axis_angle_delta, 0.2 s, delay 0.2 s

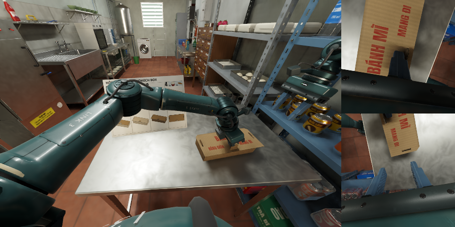R 541 -320 1042, -10 24 -97, 93 37 0, 53. L 475 -168 902, 16 -39 -91, -92 -39 0, 0. Base. Camera 115 18 1296, 78 17 -60, 21 -98 0

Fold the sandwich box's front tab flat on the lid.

right position: 0.0 0.0 0.1; rotation: -0.25 -0.83 -0.50 0.1
left position: -0.8 -1.5 2.6; rotation: -0.10 -0.04 0.99 0.5; gripper: 0.0
base: 0.0 0.0 0.0
